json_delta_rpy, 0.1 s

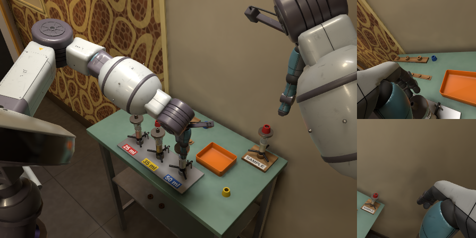R 678 -144 545, 0 0 -100, 100 0 0, 119, tips 21 -13 152, 30 130 154, 6 130 155. L 641 216 155, 0 -3 -100, -59 -81 2, 64, tips 22 -16 153, 34 -100 155, 9 -101 154. Base. Camera 120 -386 934, 50 59 -63, 75 -66 -2

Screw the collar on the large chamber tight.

{"left": {"position": {"x": -0.3, "y": -0.3, "z": 0.2}, "rotation": {"roll": 0.0, "pitch": -0.1, "yaw": 7.2}, "grip": 0.47, "thumb": {"thumb_x": 0.0, "thumb_y": -3.3, "thumb_z": 0.0}, "index": {"index_x": 0.0, "index_y": 3.5, "index_z": 0.0}, "middle": {"middle_x": 0.0, "middle_y": 3.5, "middle_z": 0.0}}}
